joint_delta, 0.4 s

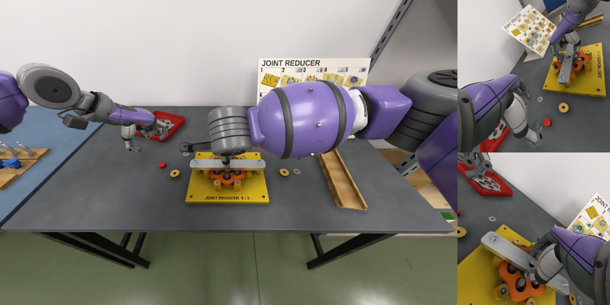R joints 122 23 -99 117 51 -88 98, 490 3 70, 1 -3 -100, 100 -3 1, 29, tips 15 23 124, 24 67 126, 6 67 125, -10 42 56. L joints 143 67 -116 109 102 -46 -8, 514 227 117, 0 1 -100, -70 71 0, 35, tips 15 -13 111, 15 -81 112, 6 -43 74, -10 -40 66. Torso joints 386. Base. Head 0 45. Camera 182 0 418, 71 0 -71, 0 -100 0

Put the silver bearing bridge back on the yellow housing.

R500500500500501500500510t500493500i500507500m500507500r500500502 L500500500500500500500501t500500500i500500500m500499500r500500500 E501500
